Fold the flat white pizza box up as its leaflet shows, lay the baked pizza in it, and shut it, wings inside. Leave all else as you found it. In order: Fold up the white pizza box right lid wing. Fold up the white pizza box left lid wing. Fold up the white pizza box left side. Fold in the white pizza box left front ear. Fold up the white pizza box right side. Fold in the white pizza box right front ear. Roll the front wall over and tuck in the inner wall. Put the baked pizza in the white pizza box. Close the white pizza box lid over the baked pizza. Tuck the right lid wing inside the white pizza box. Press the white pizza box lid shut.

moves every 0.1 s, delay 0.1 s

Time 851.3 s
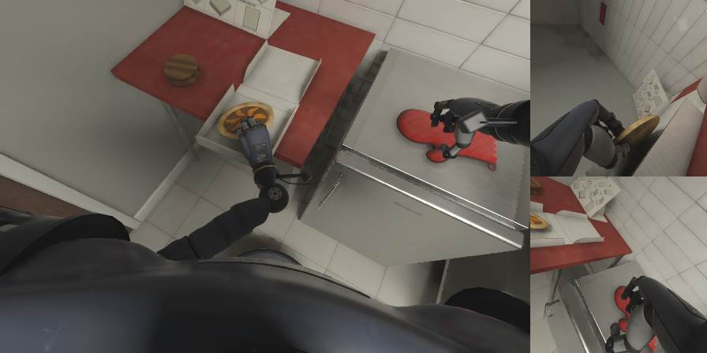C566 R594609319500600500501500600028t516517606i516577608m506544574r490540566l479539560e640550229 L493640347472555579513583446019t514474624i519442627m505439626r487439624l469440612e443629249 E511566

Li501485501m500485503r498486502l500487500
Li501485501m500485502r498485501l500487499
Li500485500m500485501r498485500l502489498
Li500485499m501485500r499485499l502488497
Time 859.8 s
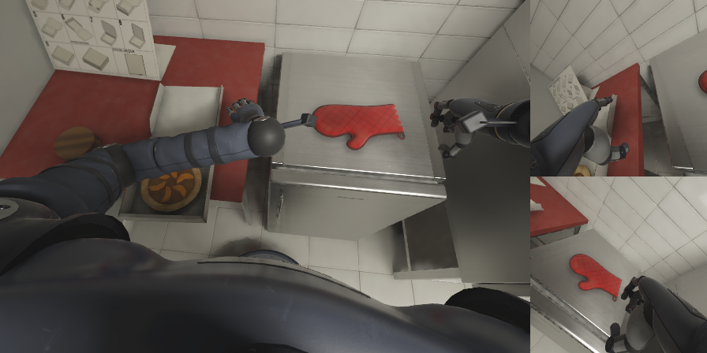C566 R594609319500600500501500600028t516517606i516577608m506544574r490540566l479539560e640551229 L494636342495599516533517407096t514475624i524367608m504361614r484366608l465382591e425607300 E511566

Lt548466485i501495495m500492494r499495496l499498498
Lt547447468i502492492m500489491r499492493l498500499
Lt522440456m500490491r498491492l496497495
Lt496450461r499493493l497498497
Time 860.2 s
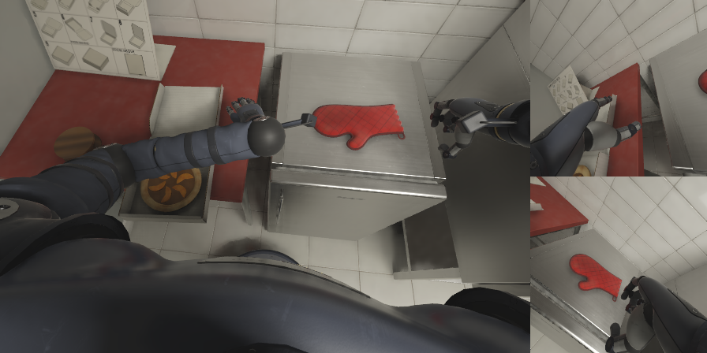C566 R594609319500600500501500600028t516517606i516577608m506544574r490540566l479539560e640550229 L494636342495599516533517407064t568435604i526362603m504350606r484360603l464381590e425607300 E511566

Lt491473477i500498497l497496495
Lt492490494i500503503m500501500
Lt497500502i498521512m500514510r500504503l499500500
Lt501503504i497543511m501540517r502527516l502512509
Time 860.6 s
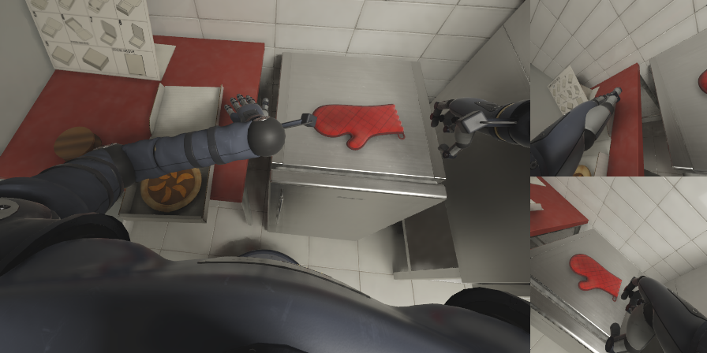C566 R594609319500600500501500600028t516517606i516577608m506544574r490540566l479539560e640550229 L494636342495599516532517407028t561398574i526362604m504348604r483355597l460377585e425607300 E511566

Lt504504503i497552500m501558510r503550515l505533514
Lt504505504m501550498r503554503l506543506
Lm500526494r502537493l505536496
Li500505497m500508497r501518493l503521493
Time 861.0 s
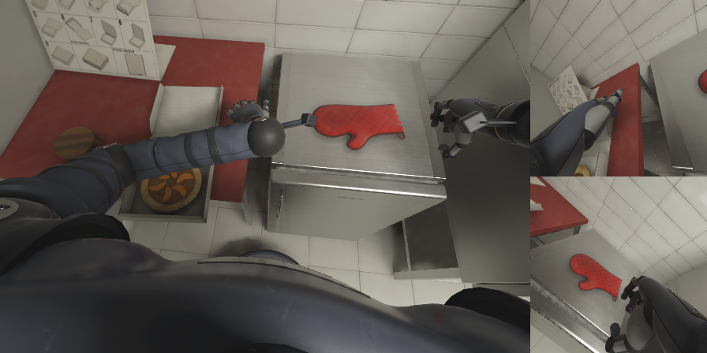C566 R594609319500600500501500600028t516517606i516577608m506544574r490540566l479539560e640550229 L494636342495599516532517407000t564402578i523414608m505405616r486404613l465409599e425607300 E511566

Li500503498m500504498l502509496
Ll501504499
Rt501499502i500501503m500500502
Rt502494510i500508512m499501515r500499506l501499502 Ll500501500
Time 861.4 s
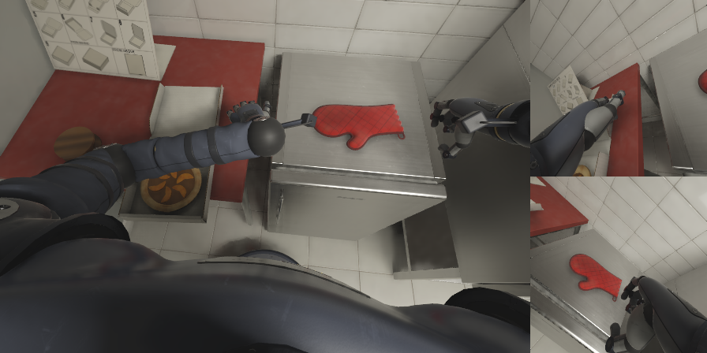C566 R594609319500600500501500600028t516517606i516577608m506544574r490540566l479539560e640550229 L494636342495599516532517407000t564404580i523420605m505415612r487421606l469430591e425607300 E511566

Rt502484516i502519516m498519538r499502529l502496516
Rt499476514i505524512m498543547r496533553l498514541
Rt498478507i505515505m499553534r496558547l493549545
Rt500486501m500540513r498558525l492563526
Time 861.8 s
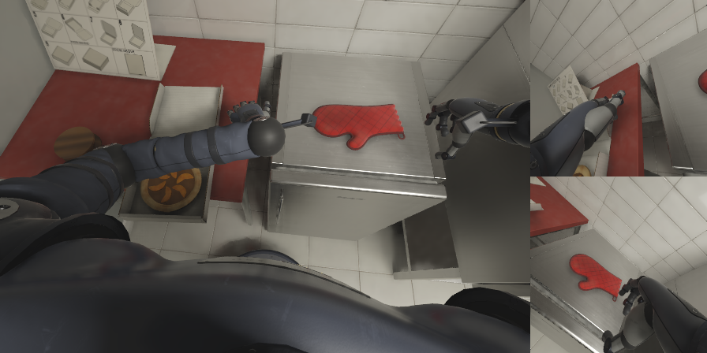C566 R594609319500600500501500600062t518502622i518598624m504560613r489543598l480536580e640550229 L494636342495599516532517407000t564404580i523420605m505416611r487421606l469431591e425607300 E511566

Rt499495499i501503499m500522500r501538503l495545503
Rt499498499m500512499r501516498l500520494
Rr500507499l500510495
Rt499503501i500498501m500497500r500500499l499503499 L499500500
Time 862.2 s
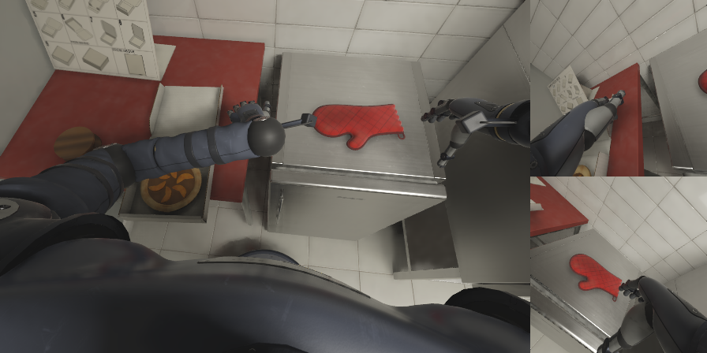C566 R594609319500600500501500600096t516488623i521606624m504604625r487605622l473597606e640550229 L494636342495599516532517407000t564404580i523420605m505416611r487421606l469431591e425607300 E511566

R488503497500496500500t499515501i500485501m500488500r500490500l500490504 L489501510
R471508494500491500500t500517501i500484501m500488500r500488500l500491504 L476502524501501500500
R459511493500488500500t500513500i500488500m500488500r500488500l501491503 L466503533502502500500e468484501
R457511493500487500500t500512500i500490500m500488500r500488500l500489501 L463504535502502500500e467482500
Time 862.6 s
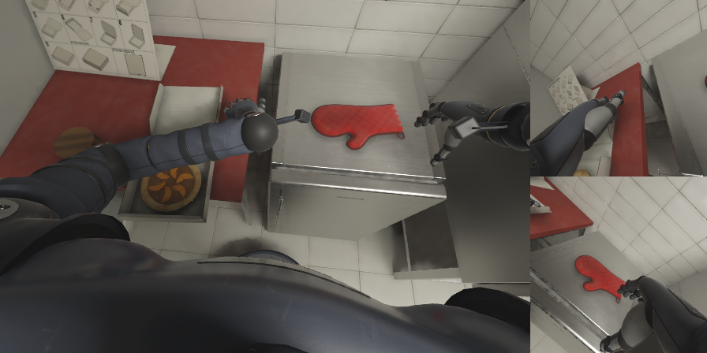C566 R586611317500600500492500600075t515503624i521591625m504594625r487595622l472592608e639552233 L487636349495598517531517407000t564404580i523420605m505416611r487421606l469431591e417603300 E511566

R457511492500487500500t500514500i500488500m500488500r500488500l500485501 L464504535502502501500e470483498
R458511491500487500500t500514500i500489500m500488500r500488500l500487500 L465503534502502501500e473485497
R459512491500486500500t500511500i500488500m500488500r500488500l500495500 L466502534502502500500e475485497
R458512492500486500500t500499500i500499500m500499500r500493500 L466502535502502500500
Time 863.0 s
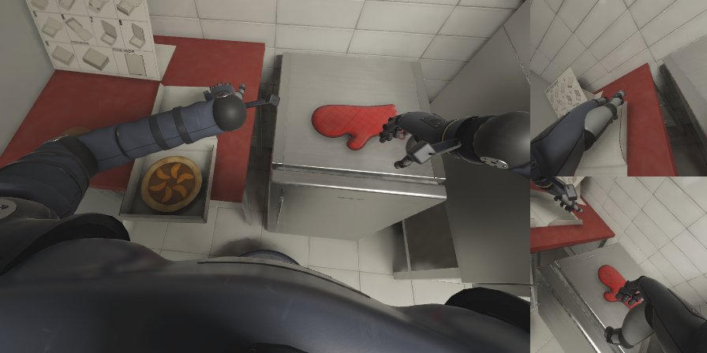C566 R570615314500600500476500597049t515516624i521579625m504581625r487582622l473577609e639556240 L474638362494598519529520406000t564404580i523420605m505416611r487421606l469431591e408598299 E511566

R458511493500486500500t501509498i500494499m500498499r500493500l500498500 L465502535502502500500
R458512493500486500500t500502500i500497500m500496500 L465503535502502501500
R458512493500486501500t500508499i500494499m500496500 L465503534502502501500
R458512492500486501500t499497501i501500500m500500501e484513532 L466503534502502500500
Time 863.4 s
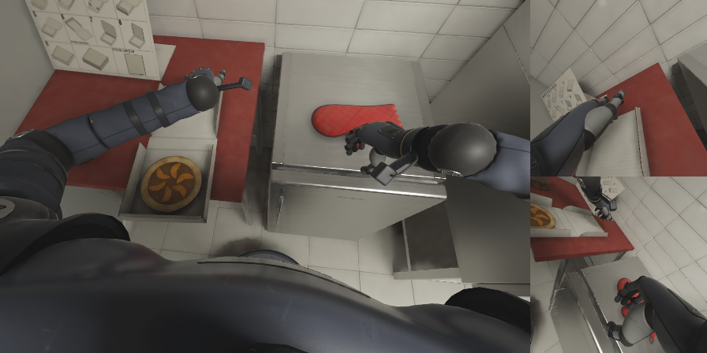C566 R552620311501600500456500590035t516524623i521572625m504575625r487572622l472574609e635562252 L459639377494598521526522406000t564404580i523420605m505416611r487421606l469431591e400592298 E511566

R459512492500485500500t500502500i500498500m500499500 L467502534502502500500
R459511492500485500500t501513497i500493499m500496499 L468503535502502500500
R458512491500486500500t500501500i500501500m500499500 L474507537502502500500e503494509
R458512491500486500500t500496501i500502500m500499500 L483510539
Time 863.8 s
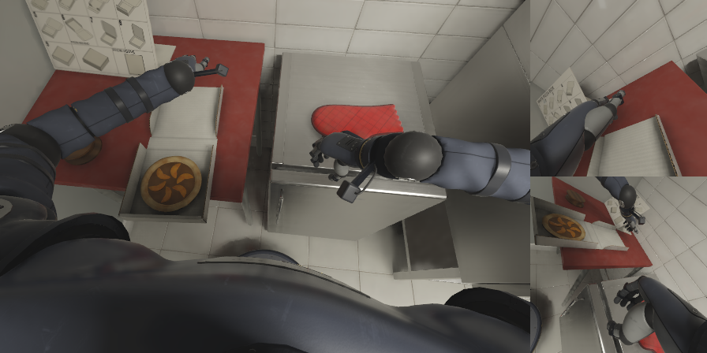C566 R532626307500600500436500577023t516531623i521567625m504571625r487572622l473574609e624570270 L443641394494597524522524406000t564404580i523420605m505416611r487421606l469431591e398588300 E511566

R458511492500485501500t499491502i500504501 L492512541
R459511492500485501500 L499514540
R459511491500486500500e469510528 L502511528
R459511491500486500500 L502505511501500501500
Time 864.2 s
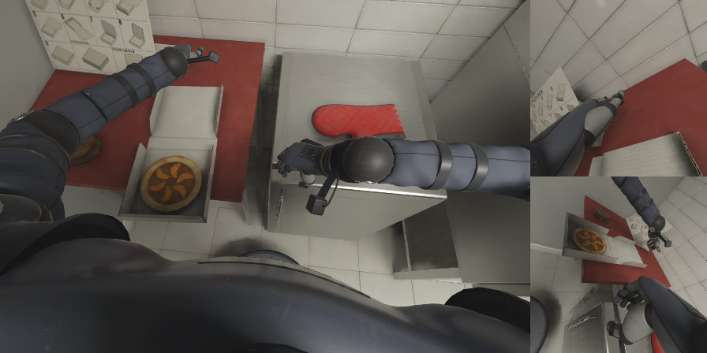C566 R516630304500600500422500563033t515523624i521571625m504571625r487572622l473574609e615575279 L440645409495597524522525406000t564404580i523420605m505416611r487421606l469431591e406588306 E511566

R458510492500486501500
R458510491500486501500
R458510491500486500500
R459511492500486500500
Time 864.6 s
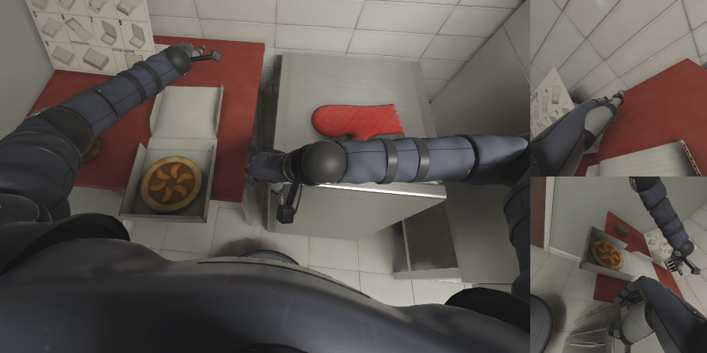C566 R496636300500600500410500543033t515523625i521571625m504571625r487572622l473574609e596580292 L440647412494597525521526406000t564404580i523420605m505416611r487421606l469431591e409589308 E511566

R459511493500486501500e461504518
R459511492500487501500e460502516
R458511492501487500500
R458511492501487500500
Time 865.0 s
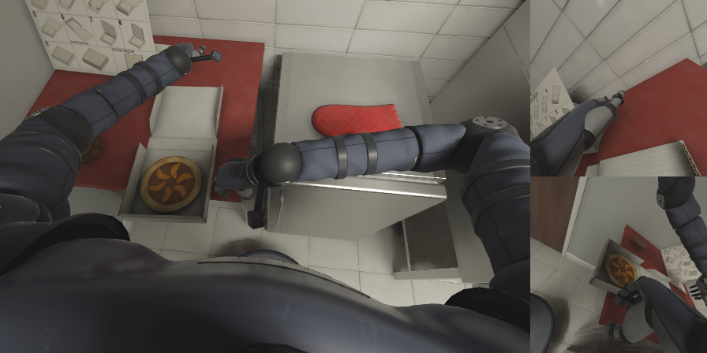C566 R480640297500600499403500526033t515523625i521571625m504571625r487572622l473574609e583581297 L440647412494597525521526406000t564404580i523420605m505416611r487421606l469431591e409589307 E511566

R458512492500487501500 L500500500
R459511492500487501500
R471508494500491501500e471507500
R487503497
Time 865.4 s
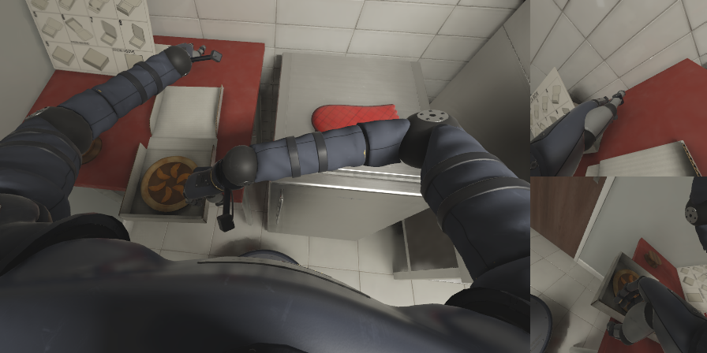C566 R461646293500600500400500504033t515523625i521571625m504571625r487572622l473574609e562583301 L440647412494597525521526406000t564404580i523420605m505416611r487421606l469431591e409589307 E511566

hold
hold
hold
hold
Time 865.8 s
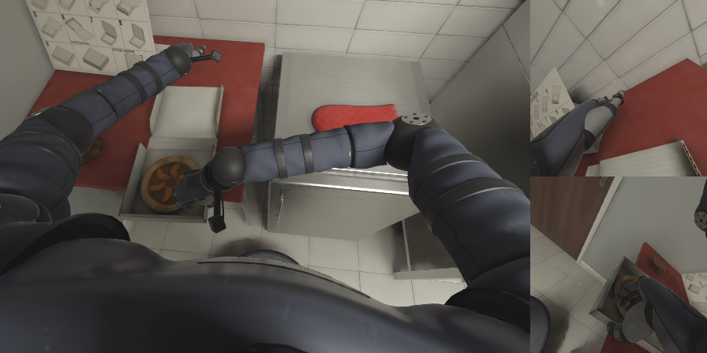C566 R459646293500600500400500503033t515523625i521571625m504571625r487572622l473574609e562584300 L440647412494597525521526406000t564404580i523420605m505416611r487421606l469431591e409589308 E511566

hold
R500500501
R500500501
hold
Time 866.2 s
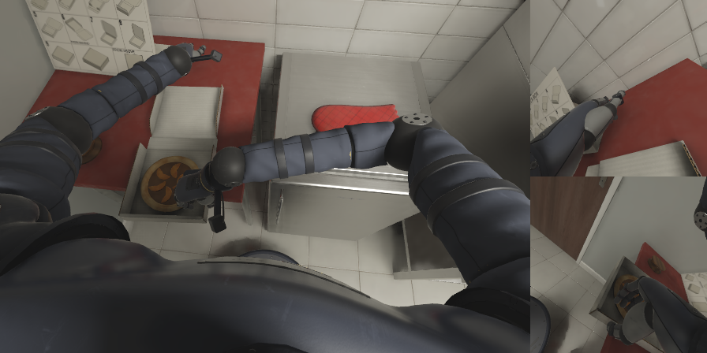C566 R459646293500600500400500504033t515523625i521571625m504571625r487572622l473574609e562584300 L440647412494597525521526406000t564404580i523420605m505416611r487421606l469431591e409589308 E511566

hold
R501512501t500502500i500498500m500499500r500498500l500498500e501516492 L500513502
R502524501500499499500t500505499e502530483 L500526504
R503527500t501510498i500496499m500498499l500498500e502531480 L501533504
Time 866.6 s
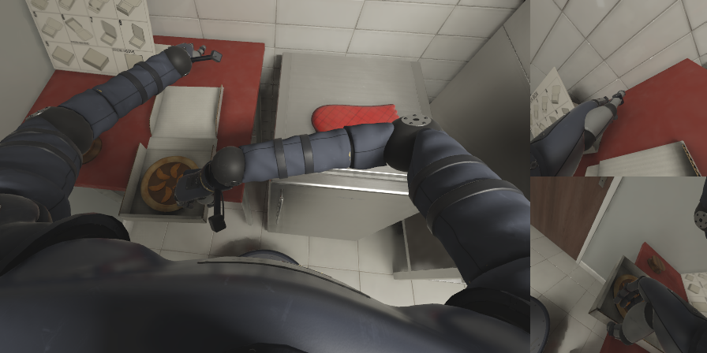C566 R459649294500600500400500503032t515524625i521570625m504571625r487571622l472573609e563590297 L440650412494597525521526406000t564404580i523420605m505416611r487421606l469431591e412591308 E511566

R501521500t500501500i500499500m500498500e500520486 L501529504
R500512500 L501519502
Rt500495501
Ri500501500
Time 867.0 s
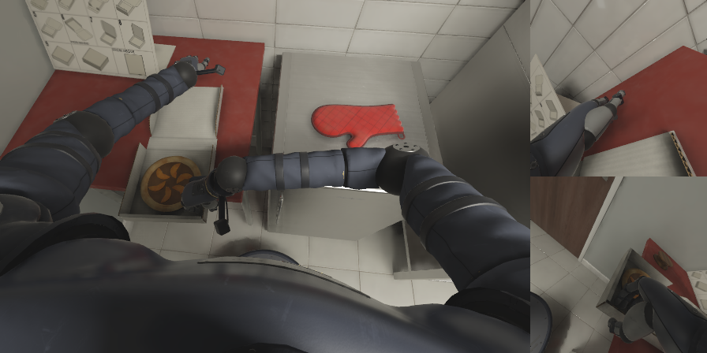C566 R460657294501600500400501503027t515527624i521568625m504569625r488570622l472572609e562595293 L440661414494597525521525406000t564404580i523420605m505416611r487421606l469431591e417593309 E511566

Rt500499500
hold
L500500500
Rt500505500i500495500m500495500r500495500l500495500
hold
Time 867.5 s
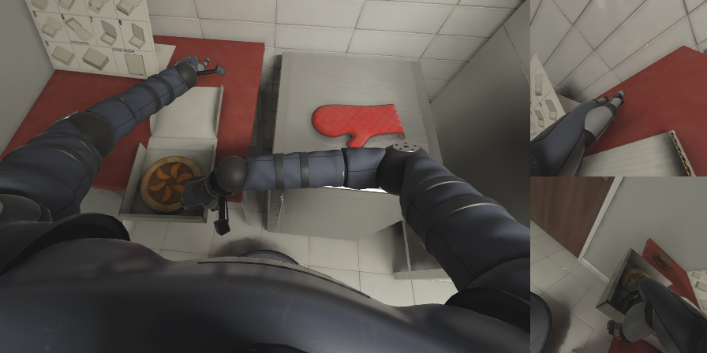C566 R460657294501600500400501503029t515525624i521569625m504569625r488570622l472572609e562595293 L440661414494597525521526406000t564404580i523420605m505416611r487421606l469431591e417593309 E511566

Ri500495500m500495500r500495500l500495500
Rt500504500i500495500m500495500r500495500l500495500
Rt500504500i500495500m500495500r500495500l500495500
Ri500495500m500495500r500495500l500495500
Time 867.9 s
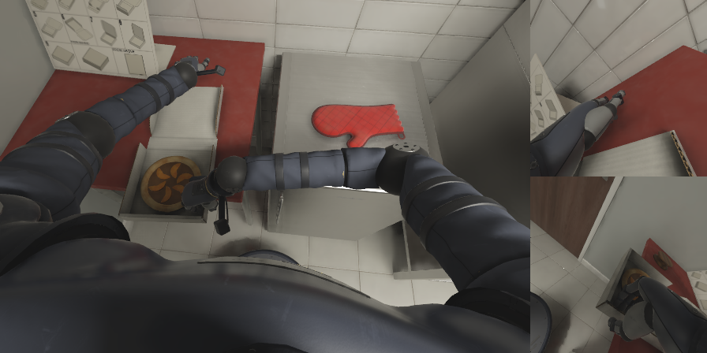C566 R460657294501600500400501503016t515531624i521562625m504562625r487563622l472564609e562595293 L440661414494597525521526406000t564404580i523420605m505416611r487421606l469431591e417593309 E511566

Rt500504500i500495500m500495500r500495500l500495500
Rt500504500i500495500m500495500r500495500l500495500
Rt500504500i500495500m500495500r500495500l500495500
Rt500504500i500494500m500495500r500494500l501495500
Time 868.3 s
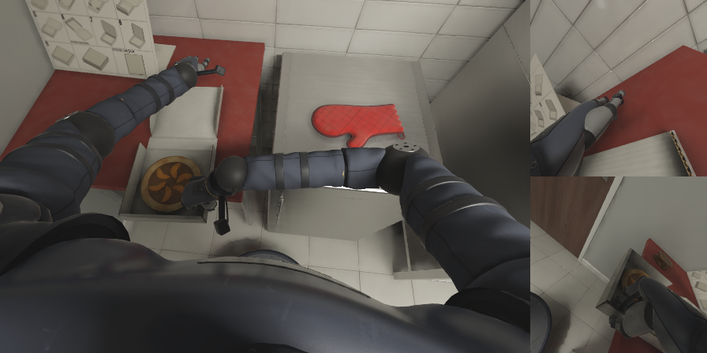C566 R460657294501600500400501503005t516536624i521556626m504555625r487556622l472558609e562595293 L440661414494597525521526406000t564404580i523420605m505416611r487421606l469431591e417593309 E511566

Rt499504500i500495500m500496500l501496500
Rm500499500
Rt501512496i499493497m500497498r500498499l500495500
R501501500t503524489i499487494m500494496r501496498
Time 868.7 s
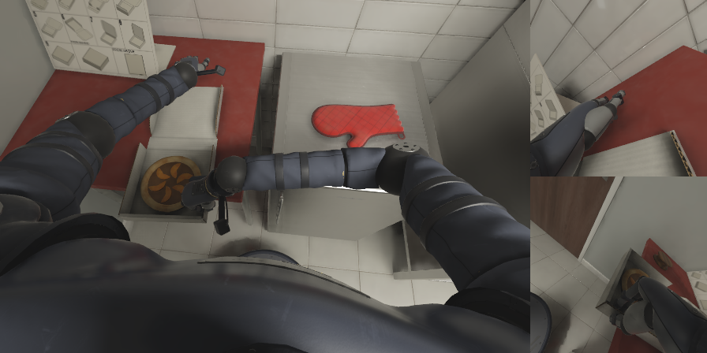C566 R460657294500600500400500503000t515537625i521552626m504553626r487552622l473553609e562595293 L440661414494597525521526406000t564404580i523420605m505416611r487421606l469431591e417593309 E511566

Rt504533483i498483491m501491495r501495498
Rr501495498l501498499
Ri497482492m501491496l501497499
R500501499502501500500i495483492l500498499
